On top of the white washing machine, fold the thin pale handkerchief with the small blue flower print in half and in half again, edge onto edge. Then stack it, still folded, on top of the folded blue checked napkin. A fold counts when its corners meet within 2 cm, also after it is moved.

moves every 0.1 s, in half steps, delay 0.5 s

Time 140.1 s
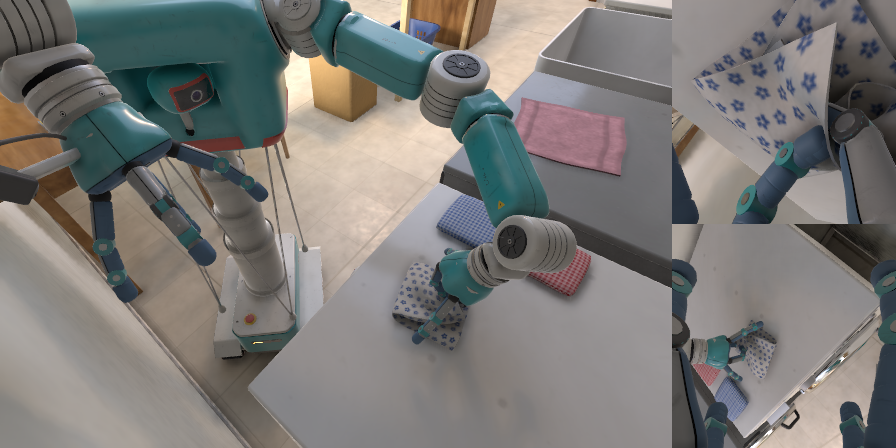C550 R464564300547581465453557567126t500427623i573500623m500573624r427500623e376541349 L533638324460589521579545458000t500517625i592500611m500525593r407500611e544575383

hold
Lt500496498
Lt500496498
Lt500496498
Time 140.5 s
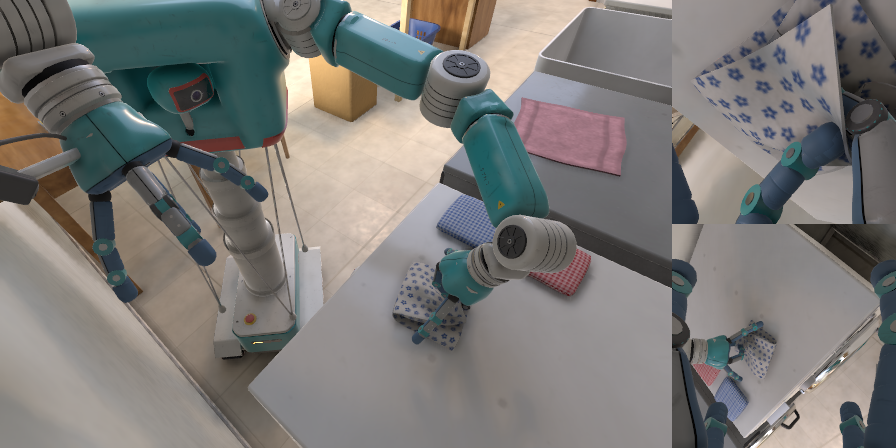C550 R464564300547581465453557567126t500427623i573500623m500573624r427500623e376541349 L533638324460589521579545458000t500528625i592500611m500530590r407500611e544575383

Lt500495497
Lt500495497
Lt500495497
L500496500
L505496497498500496500
L512496492495500490500
L520498486492500485500
L527498481490500481500
L530498481489498479500
L530496481489498479500
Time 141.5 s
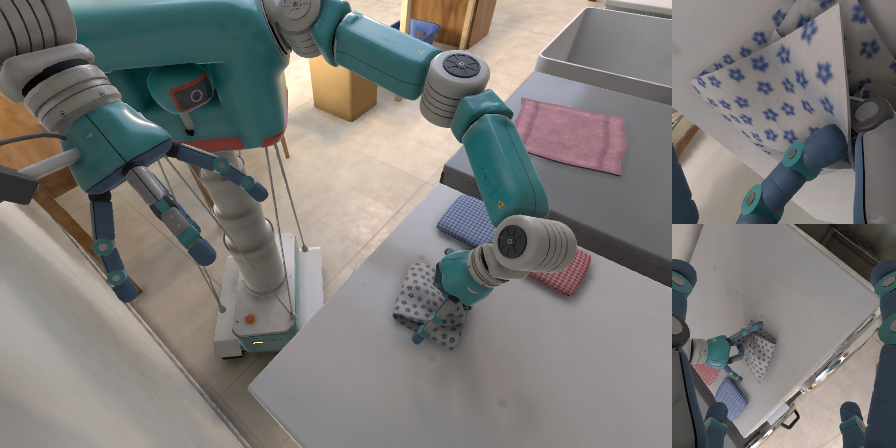C550 R464564300547581465453557567126t500427623i573500623m500573624r427500623e376541349 L533638324460589521579545458000t500523620i592500611m500531588r407500611e544575383

L529492483489500479500
L525486484489500479500
L516472490489500479500
L505458497490500481500
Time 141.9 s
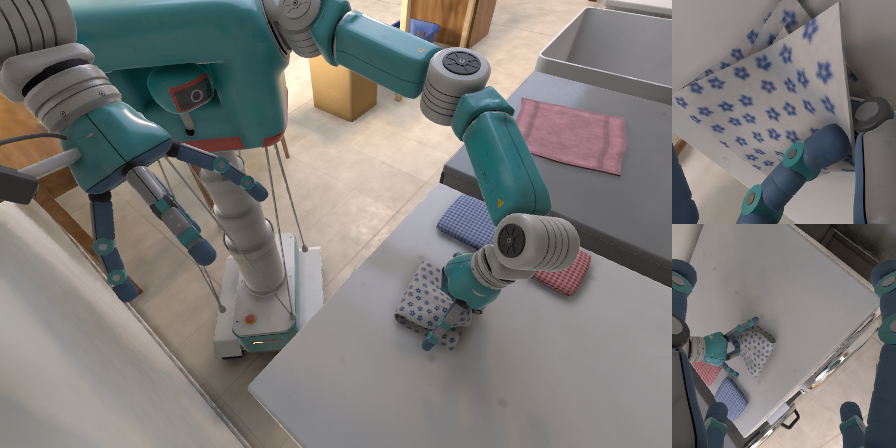C550 R464564300547581465453557567126t500427623i573500623m500573624r427500623e376541349 L538638320470594516583534456000t500522620i592500611m500531588r407500611e543574382

L493448508492500482500
L482446514492500482500
L487464512
L495486506
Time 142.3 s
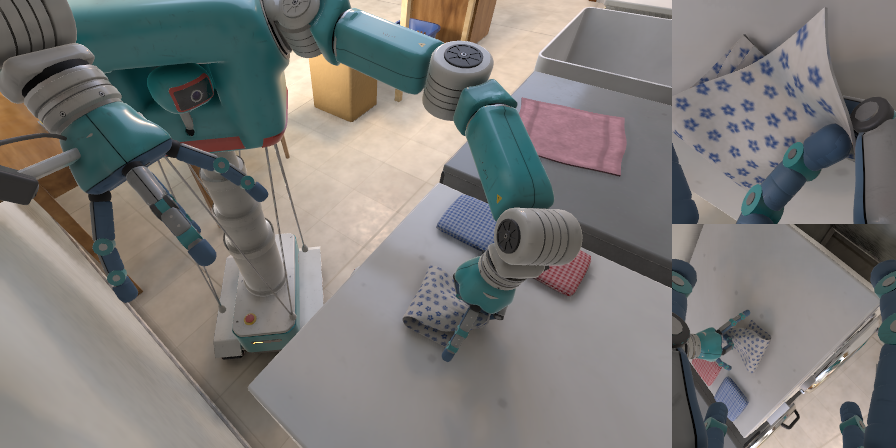C550 R464564300547581465453557567126t500427623i573500623m500573624r427500623e376541349 L545637316485598508587517455000t500522620i592500611m500531588r407500611e544571383

hold
hold
hold
hold
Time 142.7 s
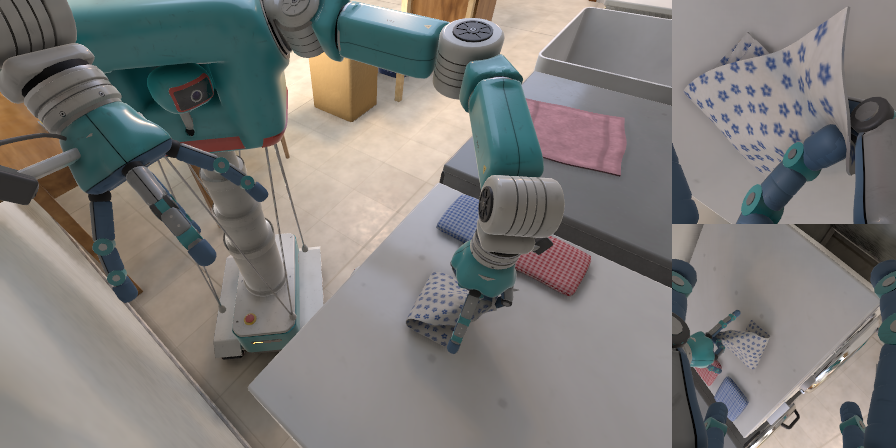C550 R464564300547581465453557567126t500427623i573500623m500573624r427500623e376541349 L544627316499600501589501454000t500522620i592500611m500531588r407500611e548564388

L490500499505500510500
L478504494508500521500
L470506492512500526500
L468510494515500529500
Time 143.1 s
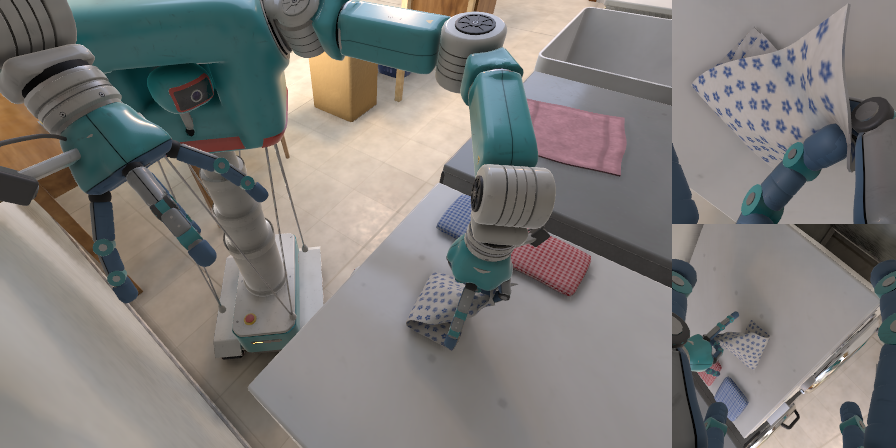C550 R464564300547581465453557567126t500427623i573500623m500573624r427500623e376541349 L543626317500600500589500454000t500522620i592500611m500531588r407500611e549563389

L468512494516500530500
L468514494516500530500
L471514496513502528500
L477512499511502523500
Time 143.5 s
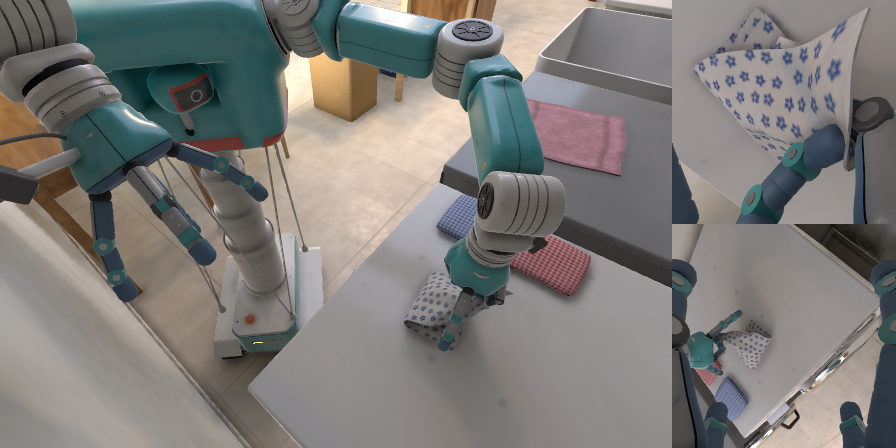C550 R464564300547581465453557567126t500427623i573500623m500573624r427500623e376541349 L540627316490599505588511454000t500522620i592500611m500531588r407500611e547565387

L487506502507500514500
hold
L500498503
hold
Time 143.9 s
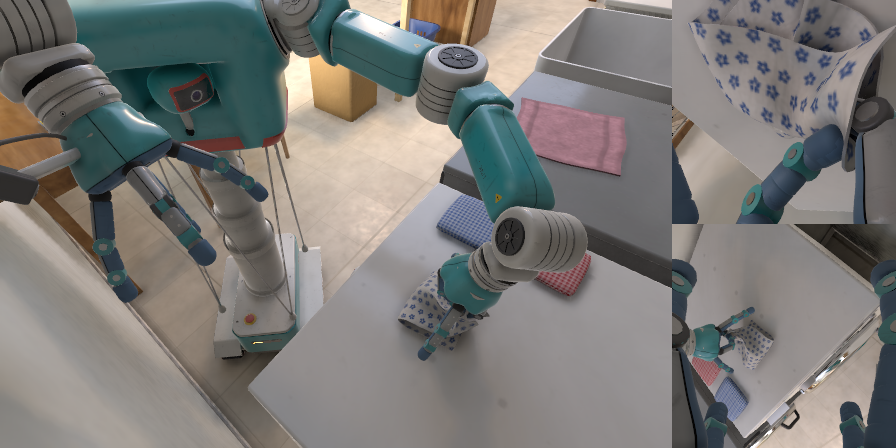C550 R464564300547581465453557567126t500427623i573500623m500573624r427500623e376541349 L533630314468593517583537457000t500522620i592500611m500531588r407500611e540570378

hold
L494498510505500497500
L487498523509500492500
L488500529512500489500
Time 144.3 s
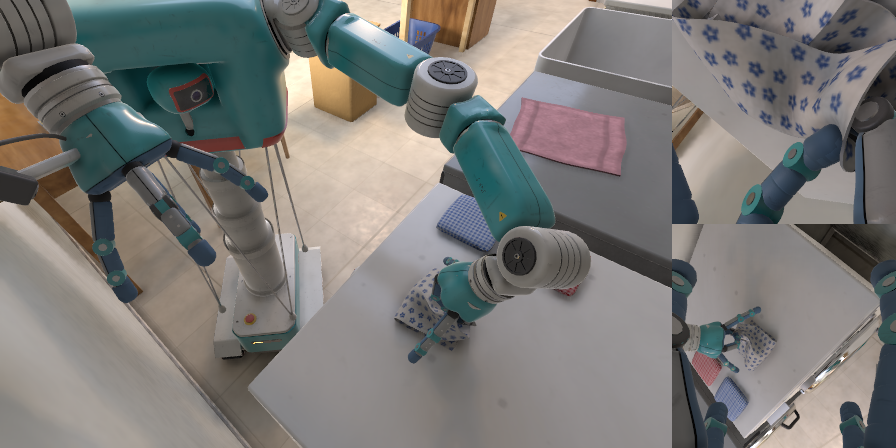C550 R464564300547581465453557567126t500427623i573500623m500573624r427500623e376541349 L530632315460589521579545458000t500522620i592500611m500531588r407500611e536573374

L490504526513500488500
L494510522512500489500
L501514517511500491500
L509514514
L513514509
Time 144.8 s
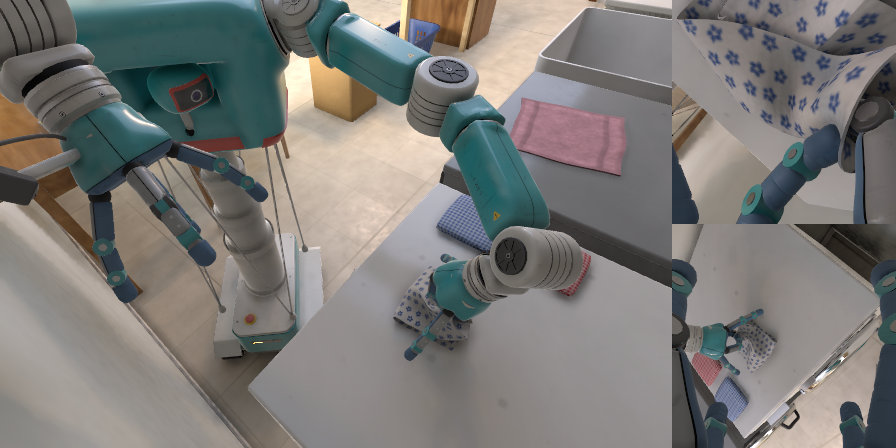C550 R463564300547581465453557567126t500427623i573500623m500573624r427500623e376541349 L529632317462589524580544460000t500522620i592500611m500531588r407500611e537573375

L516512509496500505500
L519508509491500508500
L519502509486500509500
L515500508488500511500
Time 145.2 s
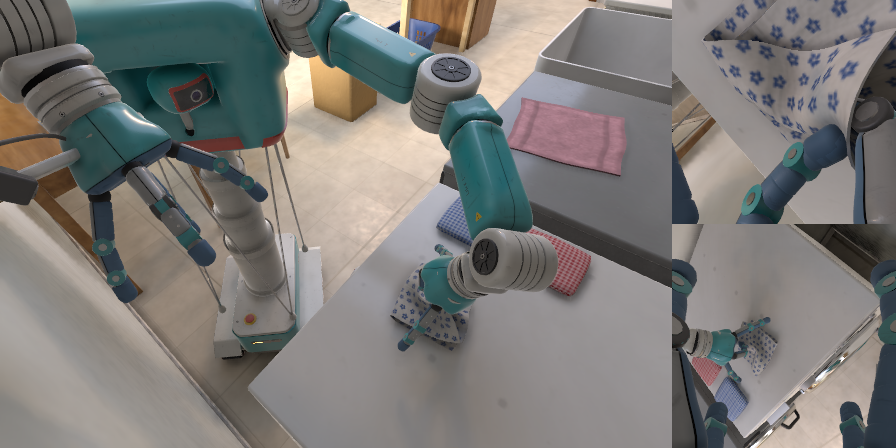C550 R463564300547581465453557567126t500427623i573500623m500573624r427500623e376541349 L528634321469590531583541464000t500522620i592500611m500531588r407500611e538573376

L509498505492500506500
hold
hold
hold
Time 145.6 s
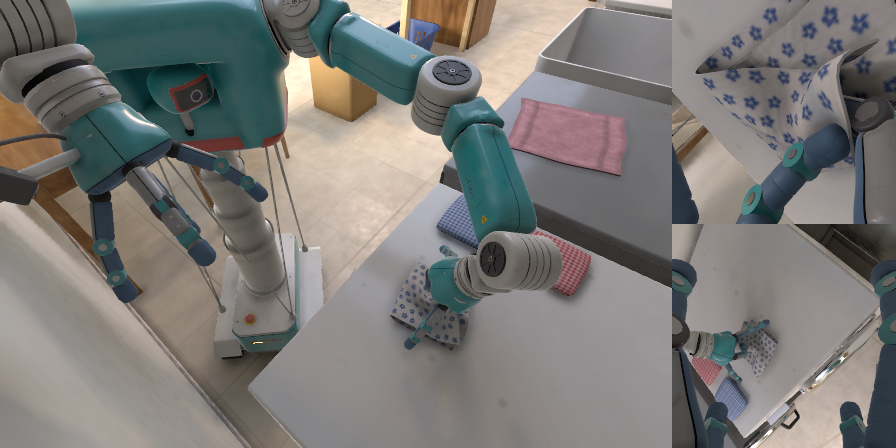C550 R463564300547581465453557567126t500427623i573500623m500573624r427500623e376541349 L531638323468590531583542464000t500522620i592500611m500531588r407500611e540575378

L501486508503500497500
L502478513507500495500
L504476514507500495500
L502478513507500495500
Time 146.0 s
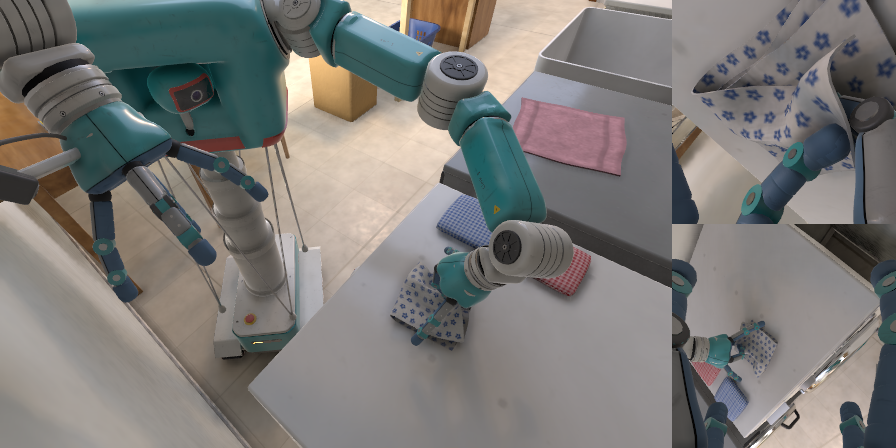C550 R464564300547581465453557567126t500427623i573500623m500573624r427500623e376541349 L533638324463590525581544460000t500522620i592500611m500531588r407500611e542575381

hold
L502496504
L501506498499500502500
L501514493496500502500
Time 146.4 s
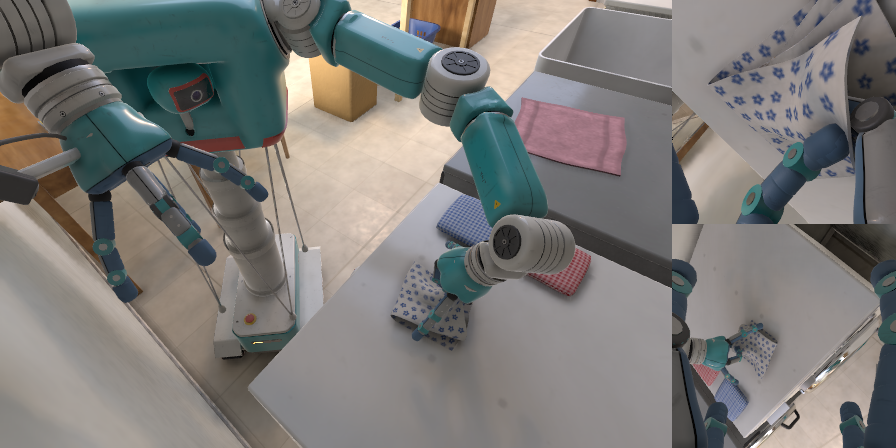C550 R464564300547581465453557567126t500427623i573500623m500573624r427500623e376541349 L534635325465590527582543462000t500522620i592500611m500531588r407500611e543574382

L498516490495500503500
L497514492493500505500
L498508496
hold
